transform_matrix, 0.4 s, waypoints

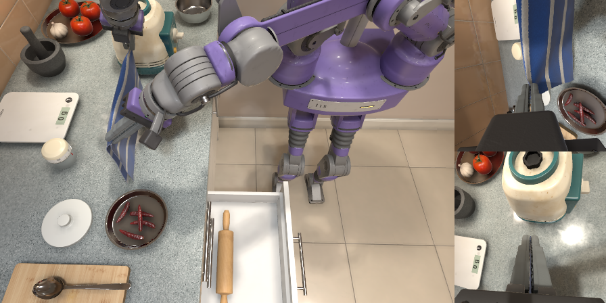R 95 -615 603, -41 -24 -88, -5 97 -24, 2. L 362 -595 600, 4 -74 -67, -4 67 -75, 2. Camera 679 -351 1090, -51 -3 -86, -3 100 -2
right matrix: -0.909 -0.050 -0.414 0.095 0.057 0.969 -0.242 -0.615 0.413 -0.244 -0.878 0.603; gripper: 0.002
left matrix: -0.999 -0.038 0.039 0.362 -0.054 0.666 -0.744 -0.595 0.002 -0.745 -0.667 0.600; gripper: 0.002

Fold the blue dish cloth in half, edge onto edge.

right matrix: -0.893 -0.051 -0.448 0.092 0.118 0.932 -0.342 -0.563 0.435 -0.358 -0.826 0.553; gripper: 0.005
left matrix: -0.999 -0.037 0.040 0.359 -0.054 0.665 -0.745 -0.543 0.001 -0.746 -0.666 0.551; gripper: 0.000
